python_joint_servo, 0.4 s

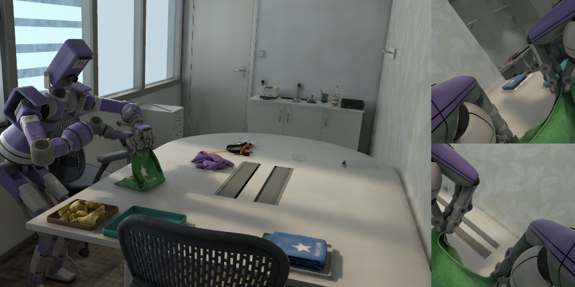R joints 89 40 -62 126 15 -73 61, 566 -48 184, 46 13 -88, 84 23 48, 0, tips 14 39 125, 23 50 125, 4 51 125, -12 46 122. L joints 102 53 -75 120 30 -44 54, 580 66 185, 42 -25 -87, -75 45 -49, 0, tips 13 -40 124, 18 -50 125, 5 -49 125, -13 -47 121. Torso joints 331. Base. Camera 1519 -1871 782, -28 93 -26, 95 30 6
right.servo_j([1.553, 0.704, -1.086, 2.206, 0.255, -1.276, 1.066])
right.gripper.move(0.000)
right.move_thumb(0.014, 0.039, 0.125)
right.move_index(0.023, 0.050, 0.125)
right.move_middle(0.004, 0.051, 0.125)
right.move_ring(-0.012, 0.046, 0.122)
left.servo_j([1.776, 0.919, -1.303, 2.098, 0.530, -0.772, 0.943])
left.gripper.move(0.000)
left.move_thumb(0.013, -0.040, 0.124)
left.move_index(0.018, -0.050, 0.125)
left.move_middle(0.005, -0.049, 0.125)
left.move_ring(-0.013, -0.047, 0.121)
torso.move(0.331)
base.move(0.000, 0.000, 0.000)

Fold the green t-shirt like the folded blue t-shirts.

right.servo_j([1.655, 0.667, -1.071, 2.020, 0.398, -1.202, 0.972])
right.move_thumb(0.018, 0.066, 0.114)
right.move_index(0.019, 0.034, 0.119)
right.move_middle(0.005, 0.044, 0.122)
left.servo_j([1.909, 0.820, -1.356, 1.888, 0.725, -0.734, 0.805])
left.move_thumb(0.018, -0.065, 0.114)
left.move_index(0.020, -0.035, 0.119)
left.move_middle(0.005, -0.043, 0.122)
left.move_ring(-0.013, -0.047, 0.122)
